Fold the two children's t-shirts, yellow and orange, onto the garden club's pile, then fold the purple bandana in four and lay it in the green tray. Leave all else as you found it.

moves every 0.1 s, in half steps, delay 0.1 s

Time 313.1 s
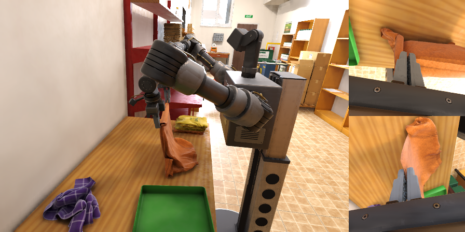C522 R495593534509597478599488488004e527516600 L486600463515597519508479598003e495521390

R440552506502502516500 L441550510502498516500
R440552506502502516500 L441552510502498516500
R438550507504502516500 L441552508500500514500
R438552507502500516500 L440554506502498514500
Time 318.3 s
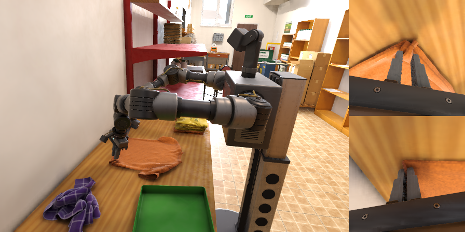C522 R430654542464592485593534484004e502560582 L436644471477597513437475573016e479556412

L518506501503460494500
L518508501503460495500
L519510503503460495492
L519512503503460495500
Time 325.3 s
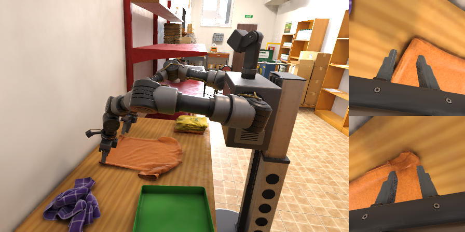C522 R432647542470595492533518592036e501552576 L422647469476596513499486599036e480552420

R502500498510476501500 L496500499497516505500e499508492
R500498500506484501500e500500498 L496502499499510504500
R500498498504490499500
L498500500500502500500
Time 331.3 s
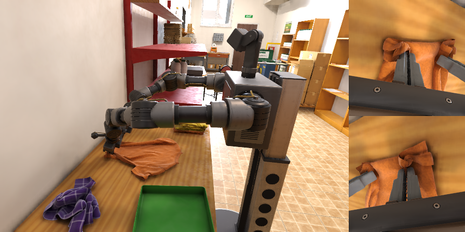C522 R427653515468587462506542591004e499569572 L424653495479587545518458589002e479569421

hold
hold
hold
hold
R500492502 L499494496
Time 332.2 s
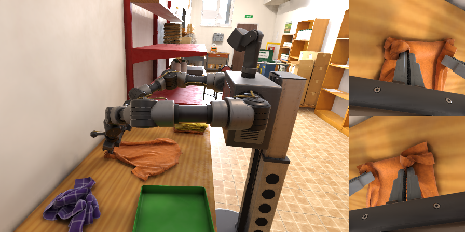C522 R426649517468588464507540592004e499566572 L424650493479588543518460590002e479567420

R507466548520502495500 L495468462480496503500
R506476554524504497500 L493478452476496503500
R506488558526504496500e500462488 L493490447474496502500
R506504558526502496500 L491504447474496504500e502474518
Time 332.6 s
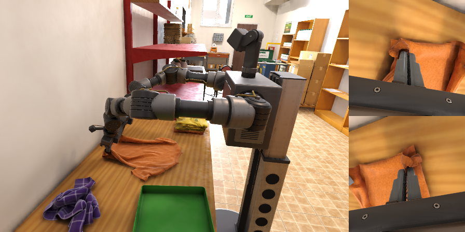C522 R427643526469592476510528596004e499558573 L423645485477592531516472595002e479560420

R506516558524502497500 L489516451476496503500
R503530552520504499500 L488526457480498505500
R500538546518504501500 L487534465483498506500
R495542535515502504500 L486538474487498508500
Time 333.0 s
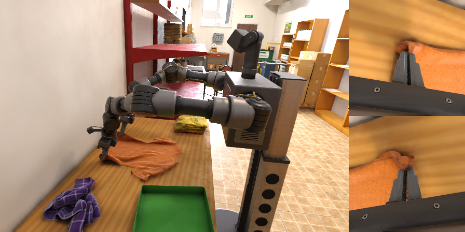C522 R428647537470595491512513598004e499556571 L420648476474595517515487598002e479557423

R491536525509502505500 L486534484491498507500
R492530515505500503500 L489526491
R493520509503500504500 L492518497499500504500
R497510505
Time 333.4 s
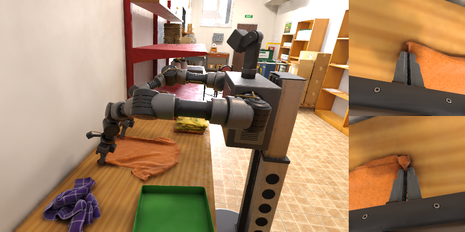C522 R427654541468595497512507599004e499560570 L418654473470595511514493599002e479561426

hold
hold
R500500500 L500500500
hold
R500500500500500500524 L500500500500500500526
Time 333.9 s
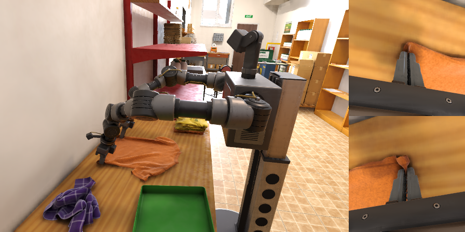C522 R426654542467594497512507599004e498561570 L417655472469594511514493599002e479562425

hold
hold
hold
hold
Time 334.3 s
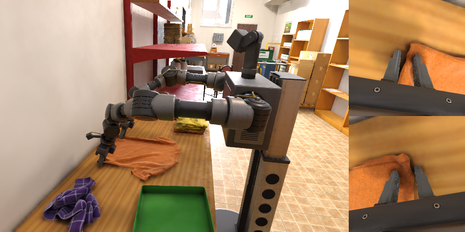C522 R426654542467594497512507599028e498561570 L417655472469594512514493599028e479562425

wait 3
R500492502500500500504 L500492500
R502476502 L500478500500502500500
R513452504500500498500 L502456500500506500500
R529430508499500494500 L506436501500510500500
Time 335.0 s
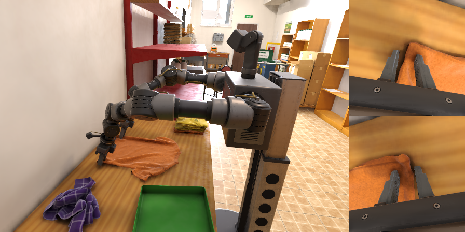C522 R426653542467594497512507599028e499560571 L417653473469594512515493599028e479561425

R550424509499500490500 L513432508502514500505
R570436508498500486500 L517440520502516502500
R584458506498500484500 L521458533502518502500
R590472508498500484500e524458545 L524470543502518500500
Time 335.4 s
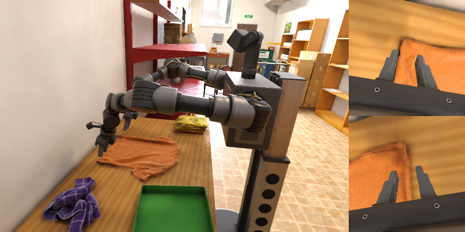C522 R435640543472596497513507599032e502549578 L419641474470594515523492597033e480552422

R594480507500498484500 L525480549500518500500
R598484504500498484500 L525486551500516500500
R601490502498500486500 L526490555500518502511
R601496500498500486500 L526492557502520502500
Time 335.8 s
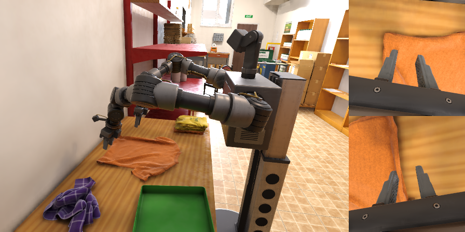C522 R453635545481598496513507599032e507542586 L424637483471594519535492593033e480549425

R602500496500500486500 L527496565502524502500
R604502493502500486500e515486520 L528498573500526502500
R602504490504500487500e512484512 L528502581501526504500
R600504492505500489500 L526502587501526506500
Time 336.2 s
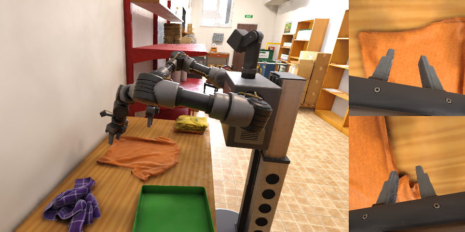C522 R472634544489599496513506599032e511539593 L429636496473593524549492587044e481548431

R594506493505500489500 L525502593501528506500
R584508492503500490500 L522502596501528506500
R574512492503500492500 L518508598499528508500
R564516493503500492500 L518514598499528508500e524518584
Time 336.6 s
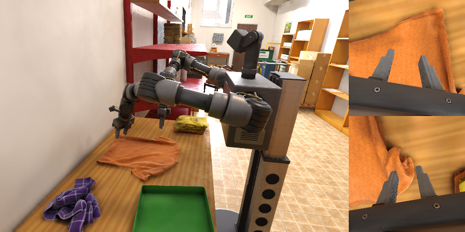C522 R490635543495600498514502599032e512538595 L434636513475592529564494576044e483550444

R552518495 L517518591499528508500e525522579
R542520496501500496500 L515518577499524508500
R530518496 L510516559501518506500
R518512498500500498500 L506512544501512504500
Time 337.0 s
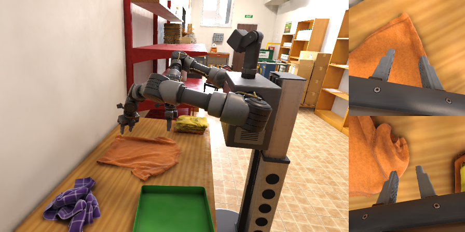C522 R501638542499600500514500599032e511540594 L437639531476591532577498563044e487554459

R510508499 L501508524501508504500e509520521
L502504512e503512508
Le498508498
hold
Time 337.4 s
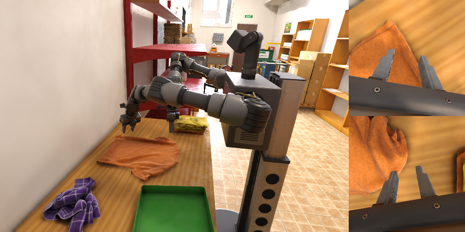C522 R504641542500600500514500599032e511541594 L438641537476591534581500558044e490558465

hold
hold
B501500500
B510500500
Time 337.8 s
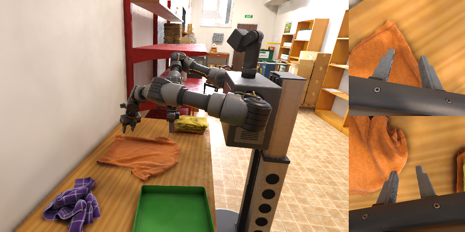C522 R504640541500600500514500599032e511541594 L438641537476591534581500558044e489558464

B524500500
B535500500
B536500500
B526500500
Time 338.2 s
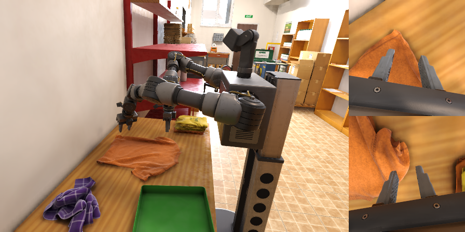C522 R496640543499600500514500599032e502541595 L430640538475591534581500558044e481558466

hold
hold
hold
hold
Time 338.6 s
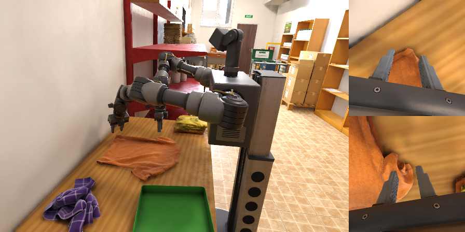C522 R487641544501600499514500599032e495541596 L421642540476591534581499558044e474557466

hold
hold
hold
hold
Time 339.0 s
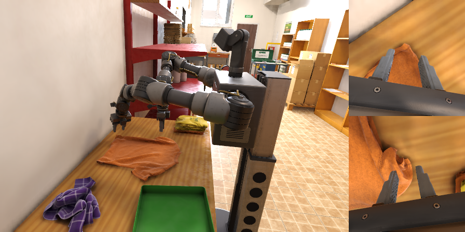C522 R488641544500600500514500599032e496541596 L423641539476591534581500558044e474558466

hold
hold
hold
R498510500500500500495 L494510503
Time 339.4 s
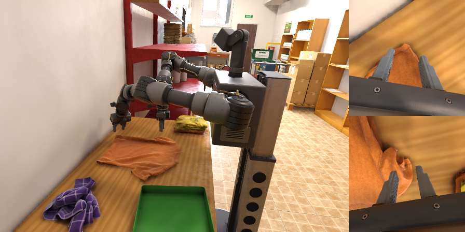C522 R489640543500600500514500599032e496541596 L423641539475591534581500558044e474558467

R500518500 L495516505
R504530499 L495528509
R504540499 L492538513
R504544499500500498500 L490542514
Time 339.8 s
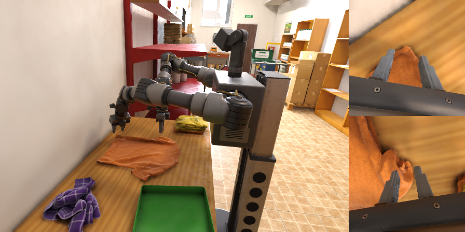C522 R489643543500600500514500599027e495544596 L422644540476591534581500558044e475561469

R502538500 L490538512
R504530499 L495530507
R504522499 L498524502
R502520500 L500522498
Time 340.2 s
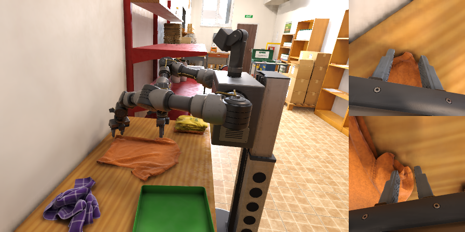C522 R489651543501600500514500599027e493550596 L420651543476591534581500558044e479569474

R500520500 L498520498
R500518500 L498518500
R500514498 L500514502
R502508498
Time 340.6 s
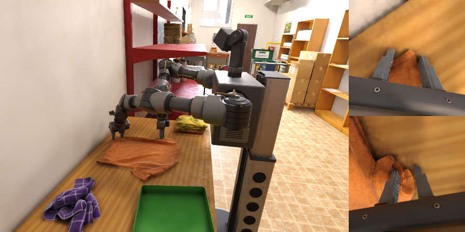C522 R489655544501600500514500599027e492554595 L420655542476591534581500558044e479573475

hold
hold
hold
R500504502500500500496 L500510500498500500490
L500510500498500500490
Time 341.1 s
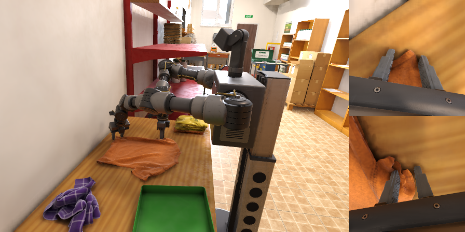C522 R490656543500600500514500599027e492554595 L420655542476591535581500558044e480573475

hold
L498510498498498500503
R498504500502500498496 L498510498498500500496
hold
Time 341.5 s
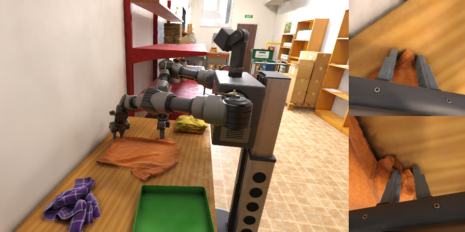C522 R490656543500600499514501599023e492555596 L420655543476591535581500558034e480573476

hold
hold
R498504502500500500494 L497510496498498500491
hold
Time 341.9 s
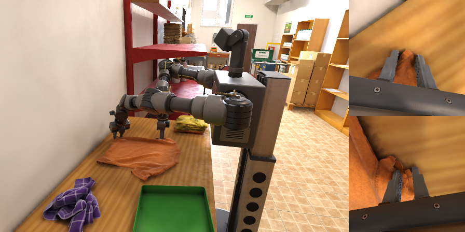C522 R490656543500600500514500599019e492554595 L420655543476591535582500558031e480573476

L497510496498498500503
hold
R500504502502500500497 L498510498500500500490
L500510498500500500490
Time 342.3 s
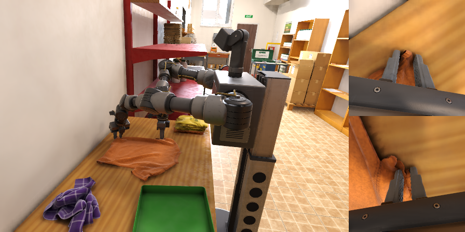C522 R490656543500600499514501599014e492555595 L420655543475591534581500559026e480573476

L500510498498500500490
hold
R498504502500500498497 L498510498498500500495
hold
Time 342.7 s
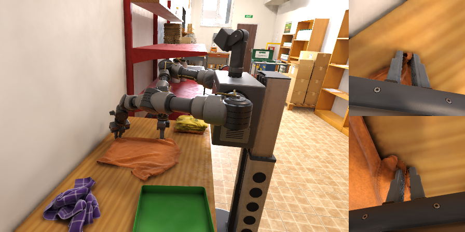C522 R490656543500600500514500599011e492554595 L420655543475591534581500559016e480573476

hold
hold
R500504500500500500497 L498510498498500500495
hold
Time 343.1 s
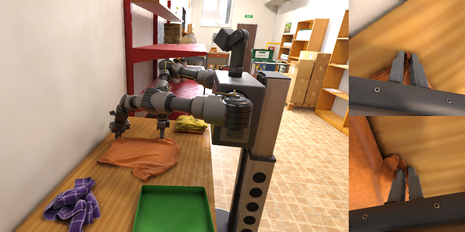C522 R490656543500600500514500599008e492554595 L420655543475591535581500558012e480573475

R500504502502500500503
hold
R498504502500500498495
R498504500
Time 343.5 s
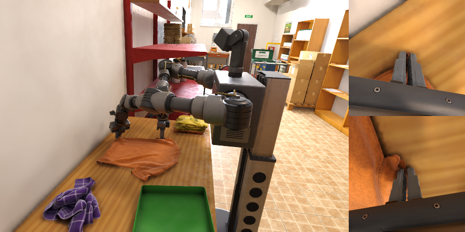C522 R490655543500600500514500599005e492554595 L420655543475591534581500558006e480573476

R500504500500500500500
hold
hold
hold
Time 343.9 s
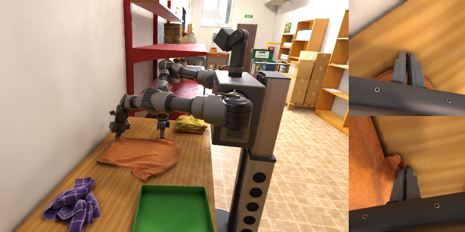C522 R490655543500600500513500599003e492554595 L420655543475591534581500558006e480573476

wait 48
R504498499 L496508499
R512488498 L496506499
R520476497 L496500499500498498500
R528462496e503462495 L497494496
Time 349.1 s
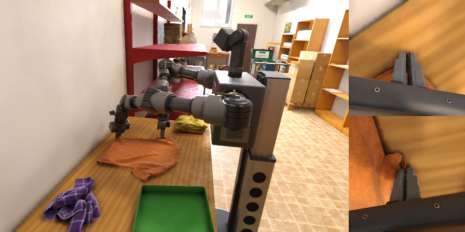C522 R491655543500600500513500599003e492554595 L420655543475591534581500558006e480573476

R531450494 L497486496502494498500
R535442489 L499478494502492498500
R532438481 L499474492502490498500
R527440476498500498500 L498474488502490498500
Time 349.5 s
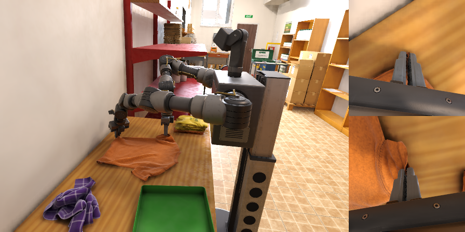C522 R496646542500600500513500599003e493546594 L420653542476591534579498561005e479571475

R517446465496500499500 L498472486501488496500
R512452456494500499500 L495470478501484494500
R507460447494500501500 L497470476501480494500
R502464441492500501500e497468464 L498474468499478494500
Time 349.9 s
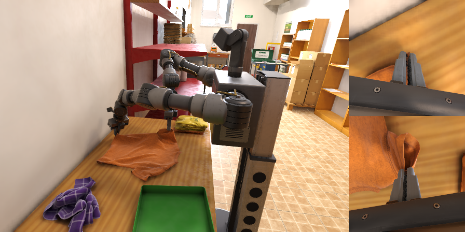C522 R500635536500600498513502599003e494536590 L419648540475591533574496567005e477566472

R499470437492500499500e495474464 L497478462499476494500
R497476438490500499500e495482464 L496480458501474492500
R493484436490500501500 L496486456501472492500
R491490435490500501500 L496492454501472492500
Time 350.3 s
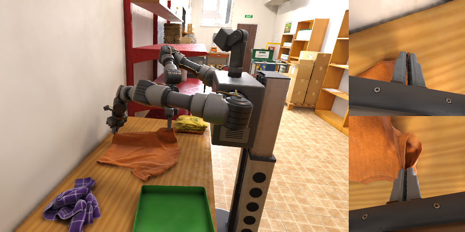C522 R500629524499600492514508599003e493531583 L419643533474592529562492578005e474561465

R491498433492500501500 L498498458501474494500
R493508434492500501500 L498504460501476494500
R493518432492500501500 L499512464501478494500
R495526436492500501500 L498518468501480496500
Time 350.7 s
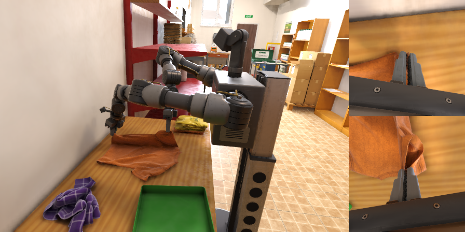C522 R499628511498599487513513598003e490532574 L418642524474593525546489588005e470560458

R494532440492500501500 L498520470501482496500
R494536444492500501500 L498522470501484496500
R493542450492500501500 L496522472501484496500
R492548457492500501500e487544463 L497524478502486498500
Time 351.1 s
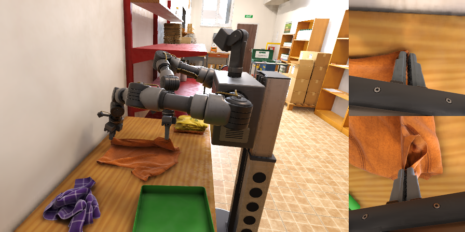C522 R497634499498598482513518597003e486539565 L418646518474594523534487593005e469562453

R493554465494500501500e486548474 L498524482502486498500
R494554471494500501500 L498526486502488498500
R497552478 L499524490
R496548484496500501500 L499520492500494500500
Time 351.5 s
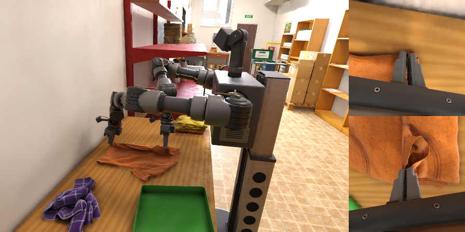C522 R496644492498598478513522597003e483549560 L417650514474594521525485596005e468565451

R498536488 L499512496
R499524492 L502508498
R499514496498500502500
hold
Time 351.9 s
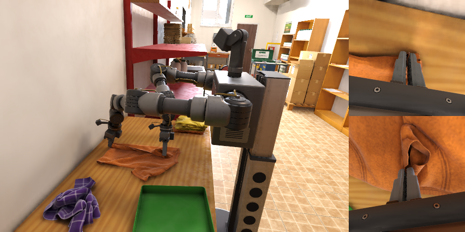C522 R495652489498597477513523596003e482556558 L417653513473594521523485596005e468567450

L500502498
hold
hold
hold
L501500504
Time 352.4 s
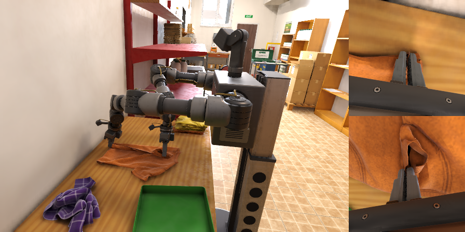C522 R495652489497597476513524596003e482557558 L417654513473594521523485596005e468567450

L501502508
L502502512
R500502500 L502504514
L502502514
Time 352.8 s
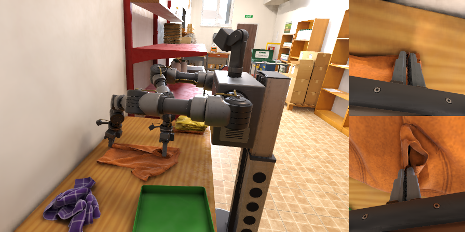C522 R495652489497597476513524596003e482557558 L417654514473594521523485596005e468568451

R500502498500500500523 L502502512500498500521
hold
L501502504
hold
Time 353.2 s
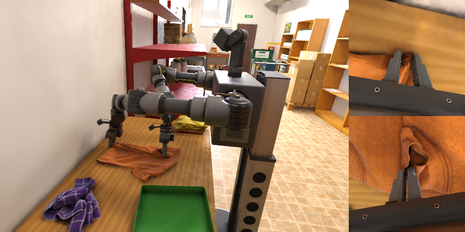C522 R495653489497597476513524596012e482557558 L418654516473594521522485596026e469568454

hold
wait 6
R500482500 L500486498
R500464502 L501466494
R499438504 L505440481500502500500
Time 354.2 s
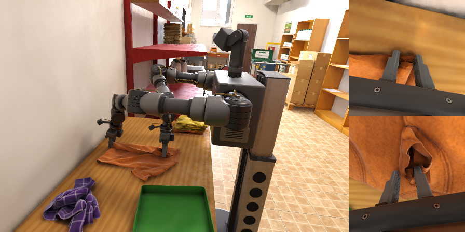C522 R495652489497597476513524596026e482557558 L418653516473594520522485596026e469568454

R495428511500498500500 L511428464500504498500
R485434524500496502500e515438532 L509436438499506496500
R477456538501494504500 L509456418497508496510
R468474545501492506500 L509474404495510495500
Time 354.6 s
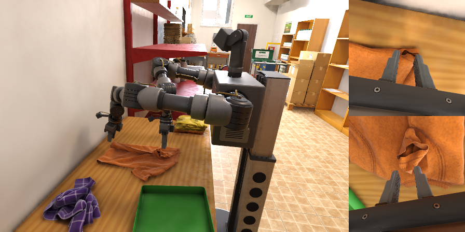C522 R494639491496597476512524596026e483546562 L419641510474594521524485596026e466559444

R462482544501492506506 L512482399495512495500e492468402
R459486542501492506500 L514484397495514493500
R457488536501490508500 L518488397495516493500
R446490530503488510500 L524490398495516493500
